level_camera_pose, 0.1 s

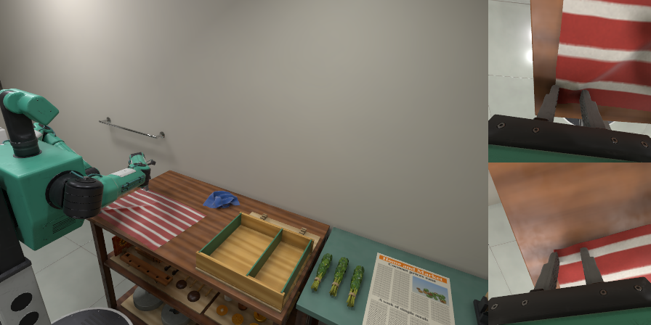R -575 896 1534, 7 99 11, 83 0 -56, 33. L -748 898 1275, 0 100 0, 82 0 -58, 33. Base. Camera 912, 2 41 91, 100 -5 0
R356724633507599511583500444033 L313724569500600500582500442033 B500500500

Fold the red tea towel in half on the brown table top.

R356725633 L313725569500600500582500442033
